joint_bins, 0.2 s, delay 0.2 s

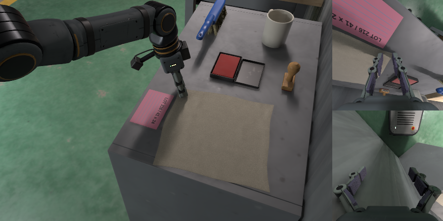R joints -18 0 128 0 -110 0, 322 -217 116, 0 0 -100, 0 100 0, 106. L joints 31 26 43 30 -66 -34, 578 443 22, 24 -6 -97, 23 97 0, 25. Torso joints 932. Camera 323 -91 602, 24 61 -75, 92 -39 -3

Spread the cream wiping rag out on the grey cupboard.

127 129 129 129 128 128 255 127 128 130 128 127 129 61 128
